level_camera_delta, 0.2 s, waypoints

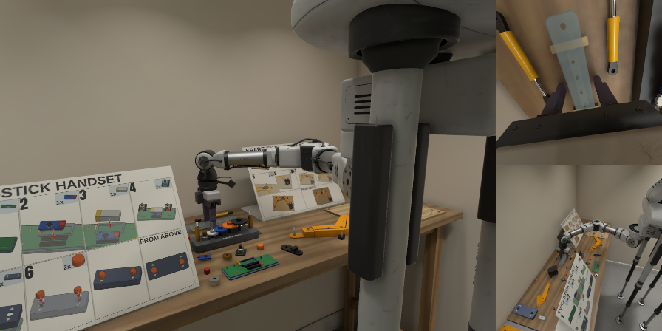R -148 359 941, 0 100 0, 47 0 -88, 53. Base. Camera 379, -1 17 99, 100 3 0

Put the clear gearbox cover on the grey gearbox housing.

R500500500500500500460
